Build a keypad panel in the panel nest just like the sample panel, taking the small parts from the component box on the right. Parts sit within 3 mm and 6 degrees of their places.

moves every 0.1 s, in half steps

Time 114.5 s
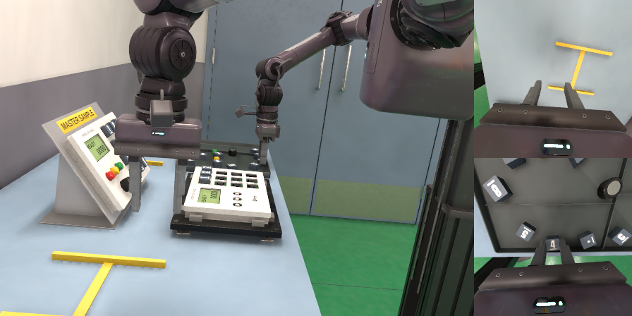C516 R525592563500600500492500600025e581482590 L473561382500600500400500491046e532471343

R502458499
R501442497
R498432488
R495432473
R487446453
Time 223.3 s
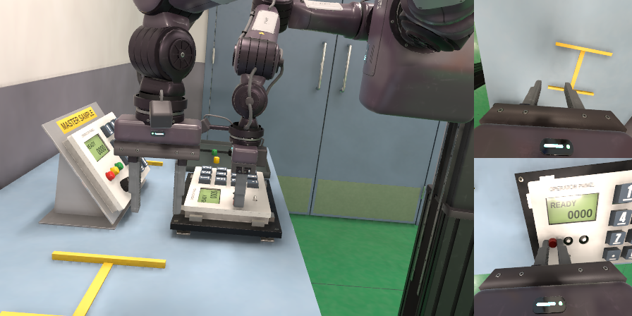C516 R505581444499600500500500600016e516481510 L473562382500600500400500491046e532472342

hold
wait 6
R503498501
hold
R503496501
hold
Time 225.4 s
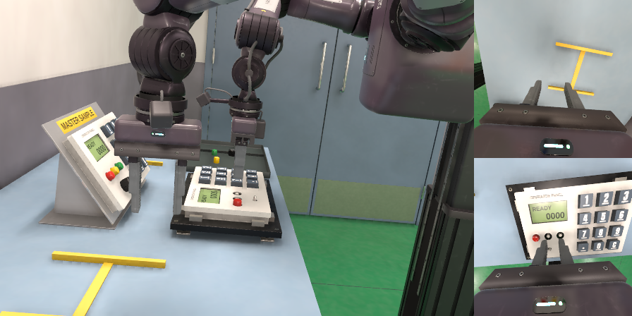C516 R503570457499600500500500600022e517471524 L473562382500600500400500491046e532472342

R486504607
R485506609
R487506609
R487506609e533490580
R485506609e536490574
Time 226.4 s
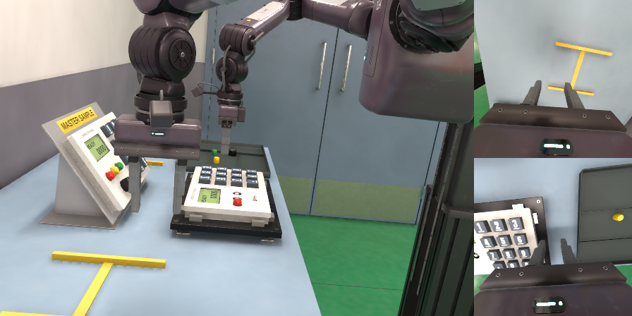C516 R494573516500600500500500600030e537468566 L473562382500600500400500491046e532472342

R485506609
R484508608500500500500
R486508607e532518531
R487510604e526518525
R488514594e522522520
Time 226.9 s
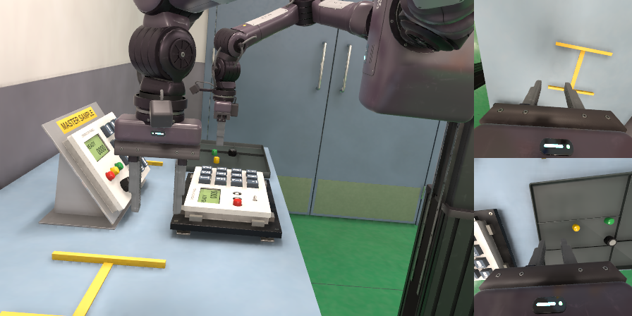C516 R490576546500600500500500600030e548471577 L473561382500600500400500491046e532472342

R492522574e515530515
R496530556
R497534533
R498532514
R499524503500500500500
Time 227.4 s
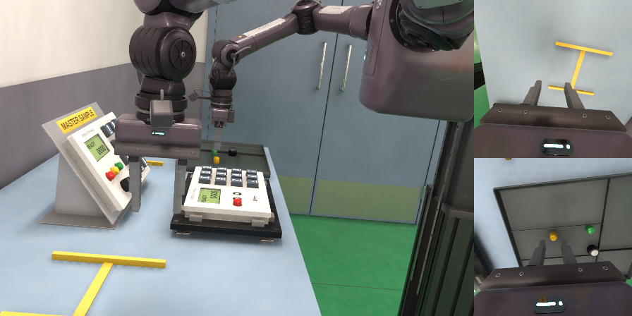C516 R488584559500600500500500600030e550477579 L473561382500600500400500491046e532472342

R503514501
R502506499
hold
hold
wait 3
R504498498
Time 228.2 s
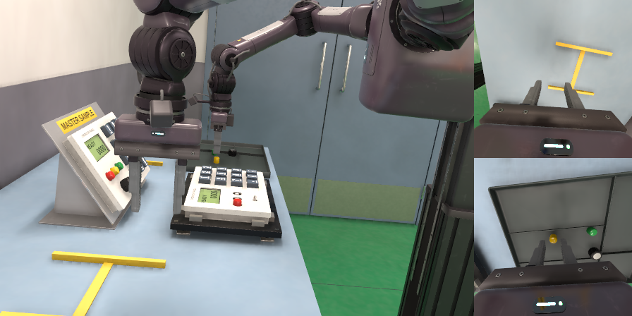C516 R488586559500600500500500600030e549478578 L473561382500600500400500491046e532472342

hold
hold
hold
R504512500500496500500
R507526501503494501500
R507530501
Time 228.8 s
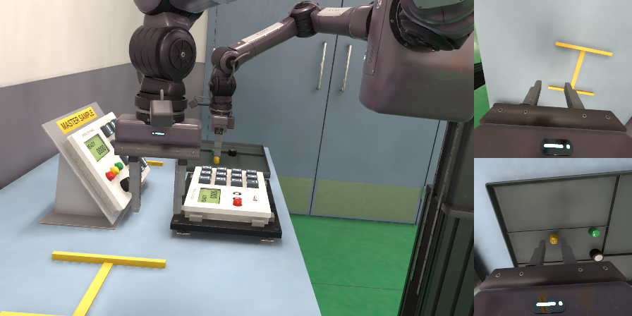C516 R489589559500600500497500600030e549479578 L473561382500600500400500491046e532472342

R503524501
R503514501
hold
hold
R502498499500500500470
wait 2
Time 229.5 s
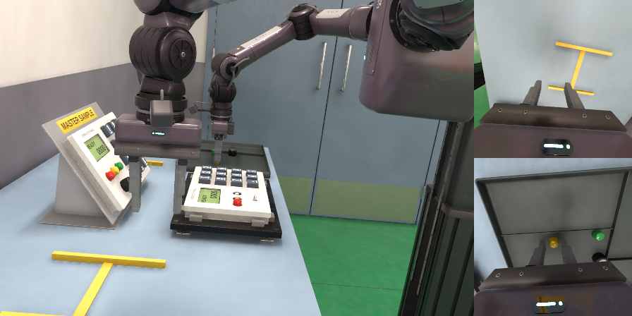C516 R489593559500600501497499600030e548481577 L473561382500600500400500491046e532472342

R503500501
hold
hold
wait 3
R503490501
R503478501
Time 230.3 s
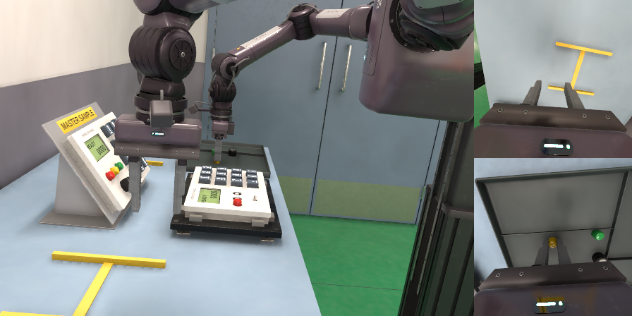C516 R489592559500600501497499600016e548481578 L473562382500600500400500491046e532472342

R502456499
R503440496
R504430486
R507432471
R510446450e495476494
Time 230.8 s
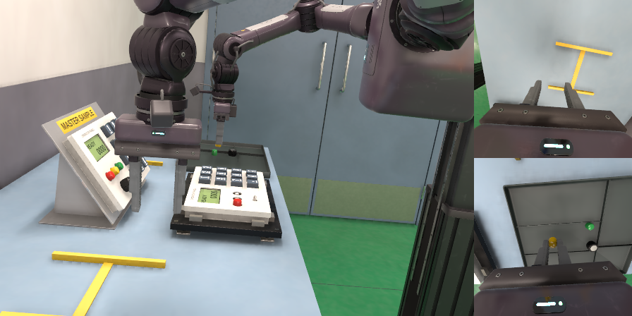C516 R489577556500600501497499600016e552474580 L473561382500600500400500491046e532472342

R512464428e485480488
R515482408e471490479
R518492396e460498471
R519498390497500499500e455502465
R519498390e452504460
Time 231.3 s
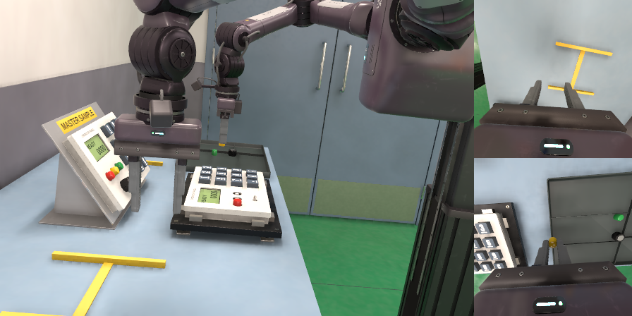C516 R493572531500600500497500600016e545472574 L473561382500600500400500491046e532472342

R520498392e448506453
R519498390e447504446
R519498390498502501500
R520498392
R518498393
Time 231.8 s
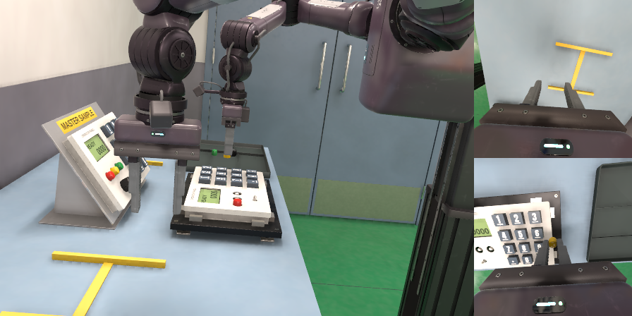C516 R497571500500600500498500600016e531473560 L473562382500600500400500491046e532472342

R518498393
R518498391e455502411
R519498390e461482405
R519498395500502500500e469486401
R519498398
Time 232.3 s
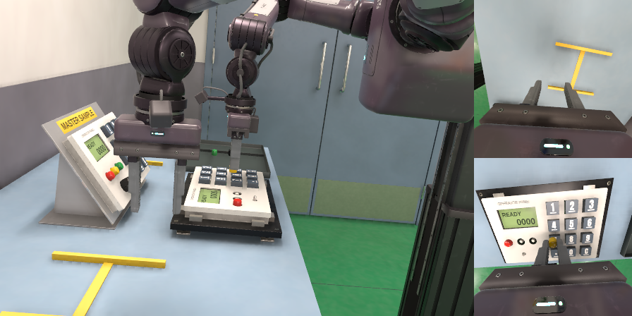C516 R501571470500600500499500600016e519472535 L473562382500600500400500491046e532472342

R518508409
R516516426
R510520450
R507520469
R504518486
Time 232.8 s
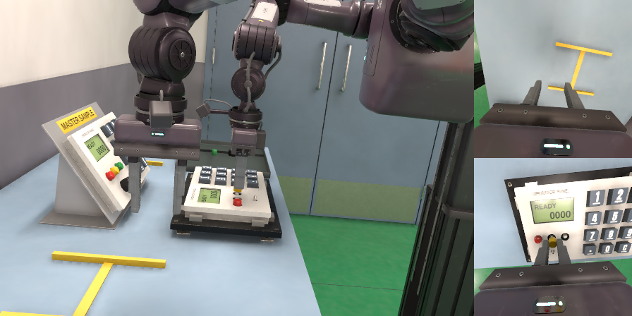C516 R504575452500600500499500600016e516477519 L473562382500600500400500491046e532472342

R504514498
hold
hold
hold
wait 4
R502500504
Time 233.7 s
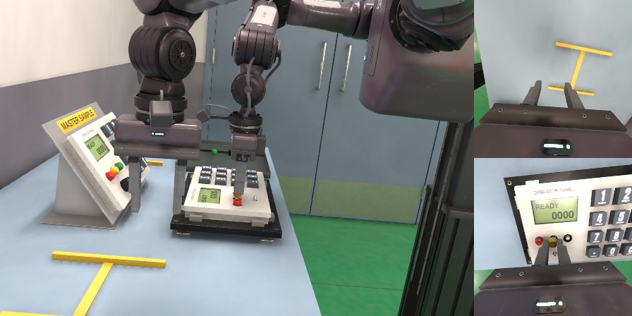C516 R504577451500600500499500600016e516478518 L473562382500600500400500491046e532472342

hold
hold
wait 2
R504502503
R504504503
R503508501
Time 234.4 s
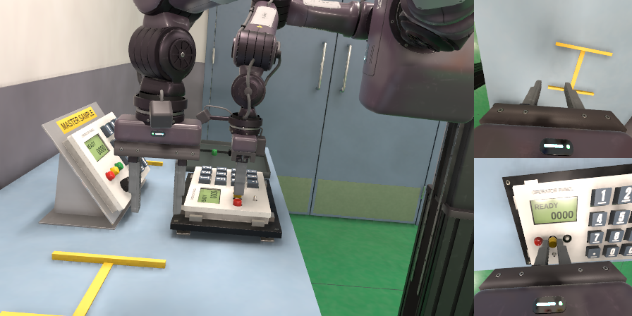C516 R504578452500600500499500600016e516479518 L473562382500600500400500491046e532472342

R503510501
R503510501
R503510501
R503510501
R501510502
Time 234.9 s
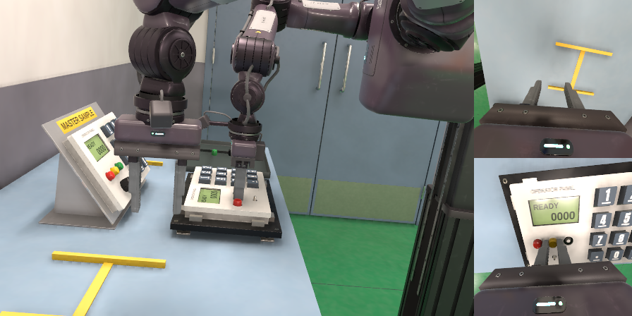C516 R504581452500600500499500600016e516480517 L473561382500600500400500491046e532472342

R502512504
R502518504
R502520504
R503520501500502500500
hold
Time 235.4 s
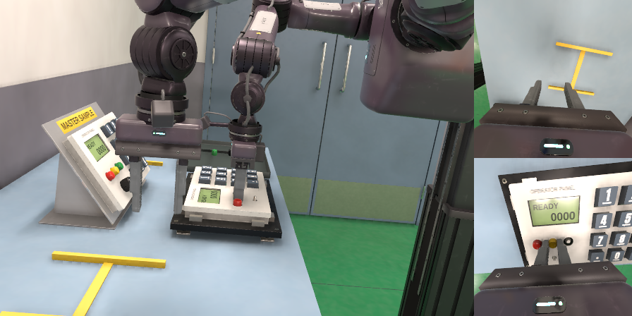C516 R504582452500600500499500600016e516481517 L474561382500600500400500491046e532472343

R501500502500500500500
hold
hold
hold
hold
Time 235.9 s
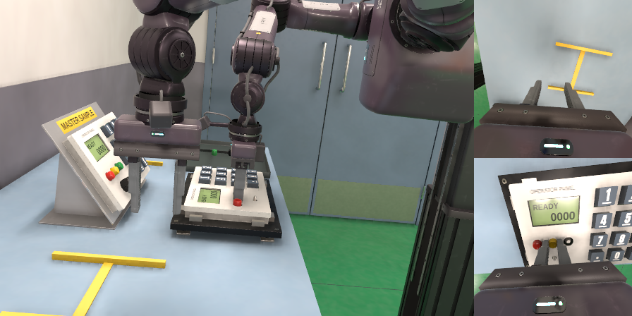C516 R504581452500600500499500600016e516481518 L473562382500600500400500491046e532472342

hold
R503500501500500500510
R503500501500500500506
hold
hold
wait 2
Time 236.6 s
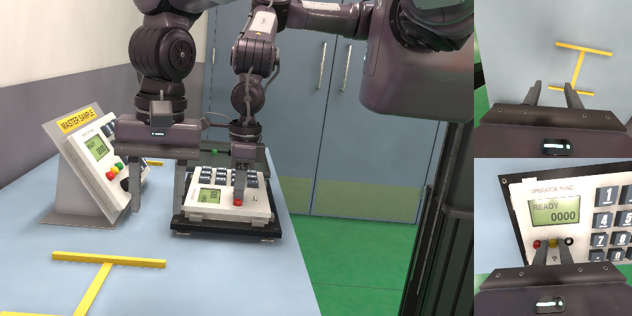C516 R504582451500600500499500600022e516481517 L473562382500600500400500491046e532472342

hold
hold
R502492504
R502482504
R502468504
R502458508
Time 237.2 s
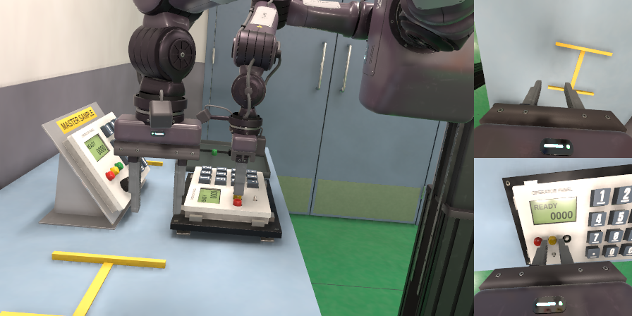C516 R504577452500600500499500600022e516479518 L473562382500600500400500491046e532472342

R499456523
R497460542500500500508e506464533
R492474567e510466553
R489488587e514480574
R488498601e520490585
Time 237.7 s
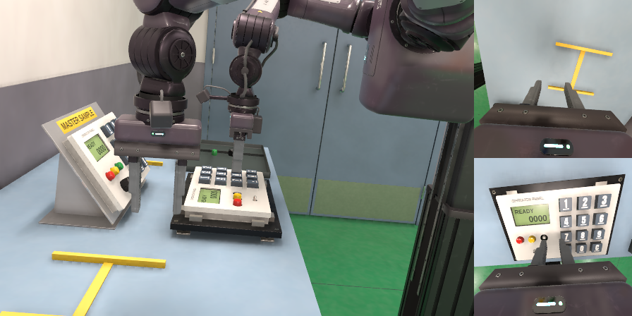C516 R502570468500600500499500600030e519471532 L473561382500600500400500491046e532472342

R487502608e526492584
R487504608e531492581
R487506609500502500500
R486506611
R486506611
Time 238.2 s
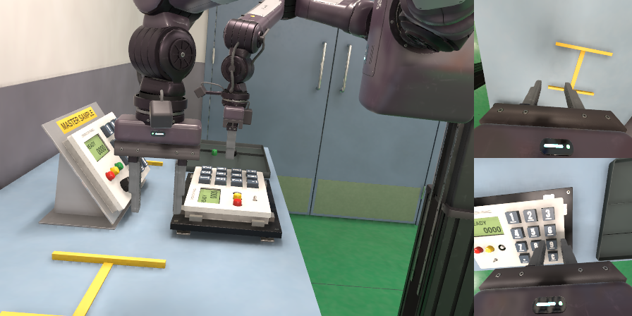C516 R498571499500600499500501600030e529469555 L473562382500600500400500491046e532472342

R486506611
R486506611
R485504609e542496546
R485504609e541494539
R485506609
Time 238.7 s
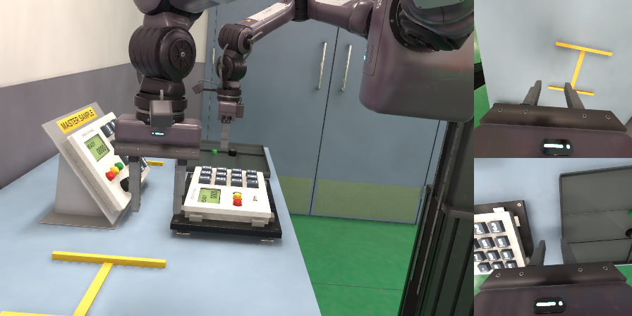C516 R493573529500600499500501600030e542468571 L473562382500600500400500491046e532472342

R486506611e538512534
R486504611e538524534
R486506611e528520524
R485506609
R484504608501502502500e515518512
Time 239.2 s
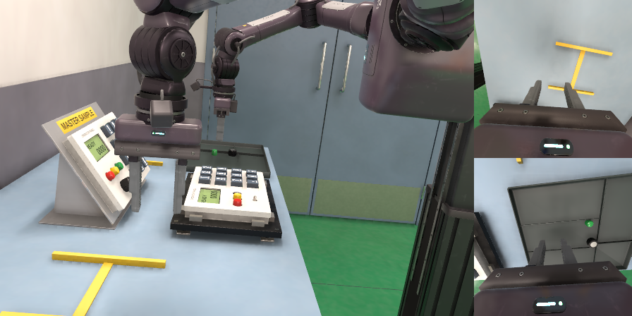C516 R489575559500600499500501600030e552472580 L473561382500600500400500491046e532472342

R487508604e509522509
R489514596
R491520577e492524497
R493528556e488526495
R497534533e485522492
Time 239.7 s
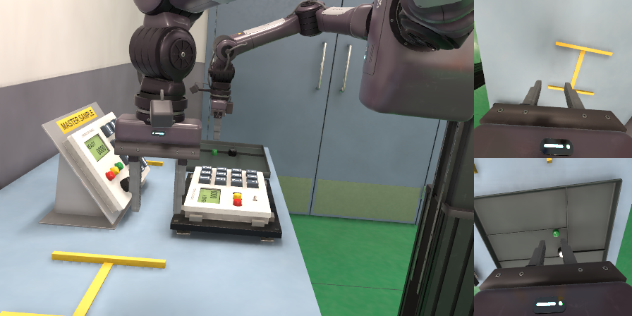C516 R486581581500600499501501600030e554478581 L473562382500600500400500491046e532472342

R498532514e485518492
R502524504e487516489
R502516499
hold
hold
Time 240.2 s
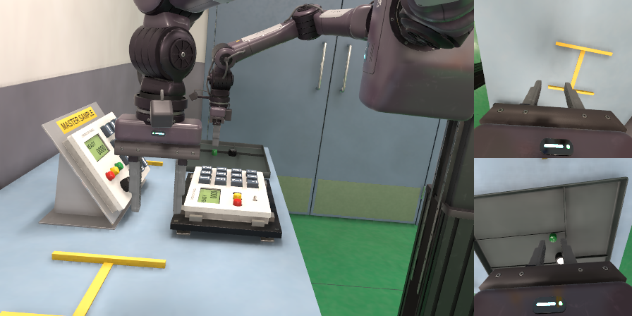C516 R486586582499600500501500600030e552481580 L473561382500600500400500491046e532471342

hold
hold
hold
R504498498
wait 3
R502508499500498500500
R502516499501496497500
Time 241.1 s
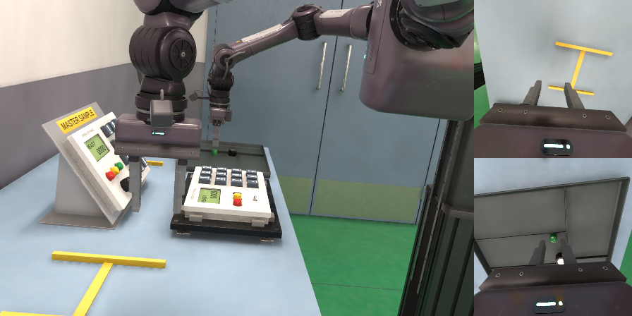C516 R486587581500600500500500600030e552481580 L473561382500600500400500491046e532471342

R504522498501494497500
R502524499
R503520501
R504514500
R502506499
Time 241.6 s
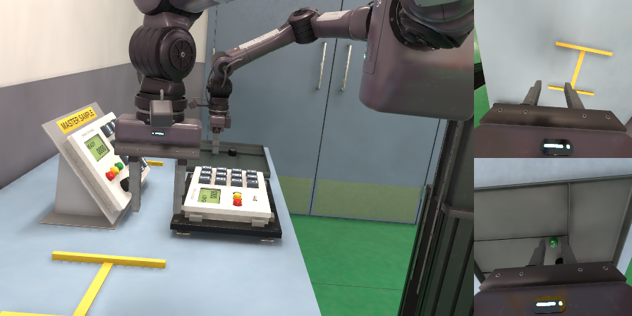C516 R486593581501600500498500600030e550484579 L473561382500600500400500491046e532471342

R502502499
hold
R503498501500500500470
hold
R502498499
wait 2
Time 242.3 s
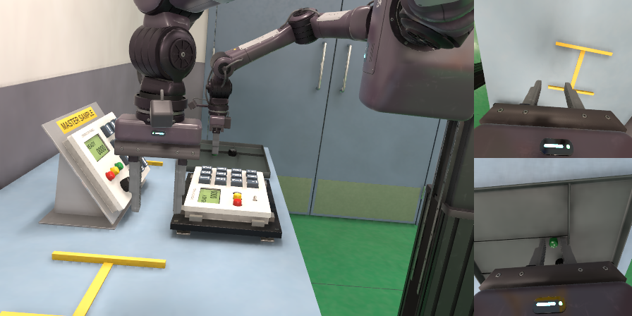C516 R486593581501600500498500600022e550484579 L473561382500600500400500491046e532471342

hold
hold
hold
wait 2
R503488501
R503476501
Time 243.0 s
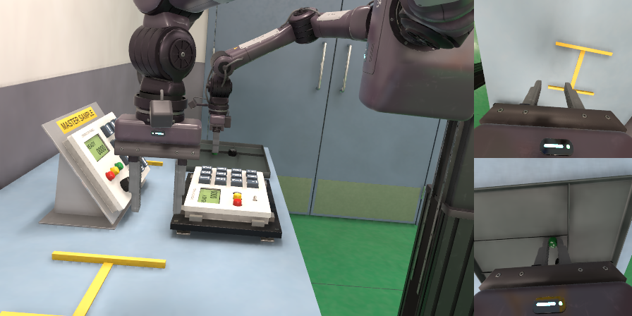C516 R486591581501600500498500600016e550483579 L473562382500600500400500491046e532471342

R502454499
R503436496
R505426484
R508430469500500500500
R511448444
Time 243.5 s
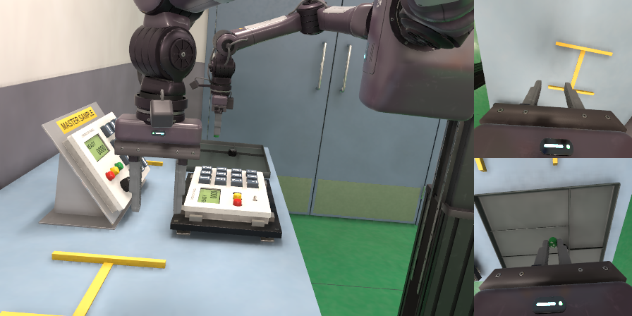C516 R487574576500600500498500600016e555477582 L473561382500600500400500491046e532471342

R514468423
R516484406
R517494394e480496488
R519498390e473494483
R521498390e466496477
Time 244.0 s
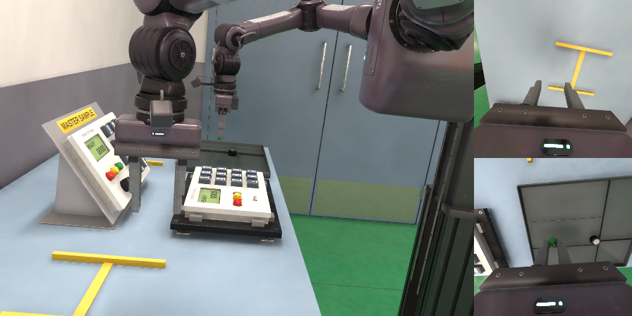C516 R491572549500600501498499600016e553475580 L473562382500600500400500491046e532472342

R519498390
R519498390
R519500390
R520500392
R519498390
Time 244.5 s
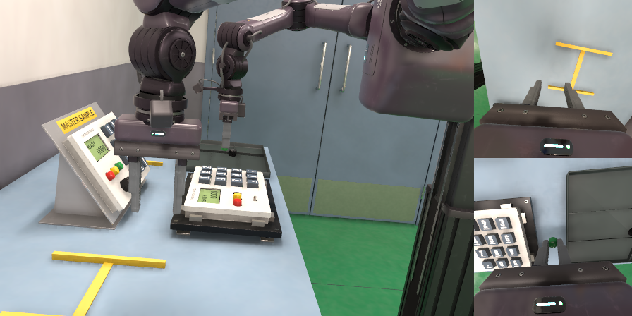C516 R495572519500600501498500600016e541475572 L473562382500600500400500491046e532472342

R519498390498502501500e446496445
R519498390e444482432
R519498393e446484422
R518498393
R519496390
